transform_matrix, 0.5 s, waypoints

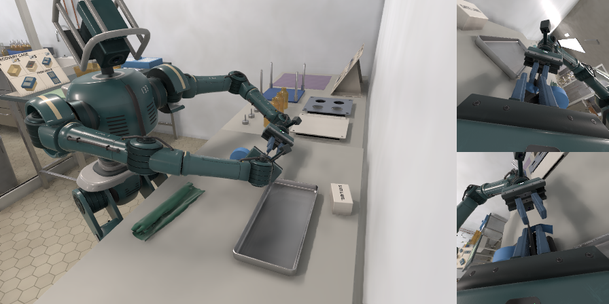R 474 238 949, -44 84 -33, 80 20 -57, 14. L 484 273 960, 39 -92 -7, -74 -36 57, 24. Base. Camera 933 -485 1440, -57 67 -48, 77 63 -5
right matrix: 0.408 0.800 -0.440 0.474 0.512 0.198 0.836 0.238 0.756 -0.566 -0.329 0.949; gripper: 0.014
left matrix: 0.546 -0.742 0.389 0.484 0.165 -0.360 -0.918 0.273 0.821 0.566 -0.074 0.960; gripper: 0.024
base: 0.000 0.000 0.000

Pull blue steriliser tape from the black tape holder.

right matrix: 0.409 0.800 -0.439 0.475 0.511 0.198 0.836 0.234 0.756 -0.566 -0.328 0.950; gripper: 0.008
left matrix: 0.546 -0.741 0.391 0.484 0.165 -0.363 -0.917 0.273 0.821 0.566 -0.076 0.959
